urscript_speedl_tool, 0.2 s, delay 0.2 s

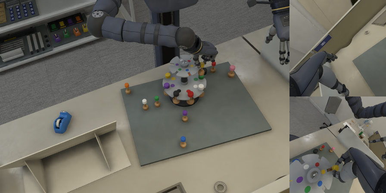R 149 818 823, 0 100 0, 82 0 57, 7, tips 15 31 124, 16 60 125, 7 45 63, -10 43 55, -22 42 51. L 405 743 784, 0 100 0, -21 0 98, 96, tips 15 12 123, 21 -106 124, 4 -106 125, -13 -107 122, -28 -104 102. Camera 1045, -8 77 63, 99 10 0

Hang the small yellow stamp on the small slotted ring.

speedl(in_tool([0.034, -0.035, 0.006, 0.00, 0.00, 0.00]), a=5) # right
rq_move(255) # right
set_thumb([0.000, 0.000, 0.000]) # right
set_index([0.000, 0.000, 0.000]) # right
set_middle([0.000, 0.000, 0.000]) # right
set_ring([0.000, 0.000, 0.000]) # right
set_little([0.000, 0.000, 0.000]) # right
speedl(in_tool([0.000, 0.000, 0.000, 0.00, 0.00, 0.00]), a=5) # left
rq_move(0) # left
set_thumb([0.000, 0.000, 0.000]) # left
set_index([0.000, 0.000, 0.000]) # left
set_middle([0.000, 0.000, 0.000]) # left
set_ring([0.000, 0.000, 0.000]) # left
set_little([0.000, 0.000, 0.000]) # left
